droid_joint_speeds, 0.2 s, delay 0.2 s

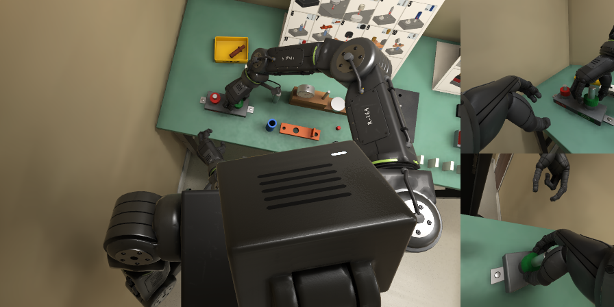R joints 81 4 -138 66 -16 37 71, 432 31 55, 1 2 -100, -52 85 2, 40, tips 13 12 105, 19 64 105, 5 64 105, -9 34 55, -18 33 48. L joints -35 13 -40 126 -69 -66 111, 298 103 118, 55 -18 -82, -60 -76 -23, 39, tips 12 -13 104, 20 -66 105, 5 -65 105, -9 -34 56, -18 -33 50. Torso joints 905. Base. Camera 119 62 1004, 15 0 -99, -2 -100 0

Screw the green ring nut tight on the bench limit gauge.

[-0.30, -0.10, 0.63, -0.44, -0.84, 0.66, -0.30, 0.56, 0.003, 0.006, 0.000, 0.000, 0.000, 0.000, 0.000, 0.000, 0.000, 0.000, 0.000, 0.000, 0.000, 0.000, 0.000, 0.00, -0.01, -0.01, 0.01, 0.00, -0.01, -0.02, 0.51, 0.000, 0.000, 0.000, 0.000, 0.000, 0.000, 0.000, 0.000, 0.000, 0.000, 0.000, 0.000, 0.000, 0.000, 0.000, -0.004, 0.000, 0.000, 0.00]
